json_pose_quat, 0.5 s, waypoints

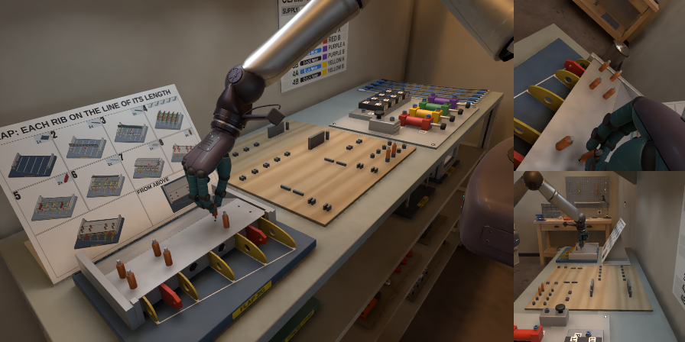R 533 264 98, 2 4 -100, -1 100 4, 3, tips 15 37 124, 23 57 125, 6 53 126, -10 42 59, -21 41 54. Base. Camera 76 590 444, 63 -62 -46, -72 -69 -7
{"arm": {"position": [0.533, 0.264, 0.098], "rotation": [0.010, -0.007, 1.000, 0.021], "gripper": 0.003, "thumb": [0.015, 0.037, 0.124], "index": [0.023, 0.057, 0.125], "middle": [0.006, 0.053, 0.126], "ring": [-0.010, 0.042, 0.059], "little": [-0.021, 0.041, 0.054]}, "base": [0.000, 0.000, 0.000]}

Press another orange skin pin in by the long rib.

{"arm": {"position": [0.534, 0.264, 0.094], "rotation": [0.016, -0.007, 0.999, 0.032], "gripper": 0.000, "thumb": [0.016, 0.042, 0.123], "index": [0.023, 0.052, 0.124], "middle": [0.006, 0.052, 0.125], "little": [-0.021, 0.041, 0.053]}}
